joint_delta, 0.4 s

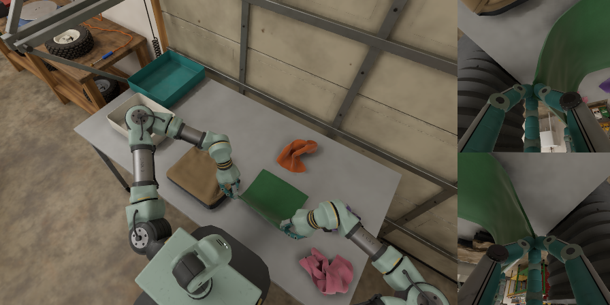R joints 104 47 -97 124 -89 80 53, 369 -105 1010, -15 39 -91, -99 0 16, 1, tips 0 -7 148, 7 5 147, -8 6 149. L joints 122 46 -124 124 -73 63 44, 369 136 999, -15 -39 -91, 99 0 -16, 0, tips 0 8 149, 6 -5 149, -6 -7 149. Torso joints 349. Base. Camera 1 -114 1959, 45 33 -83, 59 -81 0

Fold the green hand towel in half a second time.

R509498493524534504520499t500512494i488492493m517489489 L506502501531516518517502t500486493i484511490m516512490 T497 B500500500
